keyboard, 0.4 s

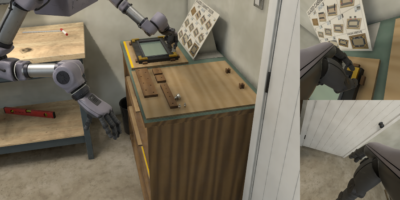R -190 670 951, -4 100 -9, 96 2 -29, 96, tips 15 -12 123, 26 105 124, 5 106 125, -16 106 122, -40 102 103. L 100 741 1850, 2 100 3, -56 4 -83, 9, tips 15 -30 125, 22 -63 125, 5 -43 74, -11 -40 66, -27 -38 59. Base. Camera 843, -2 51 86, 100 4 0

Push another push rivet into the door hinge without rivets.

L> d1 r2 s54 e16
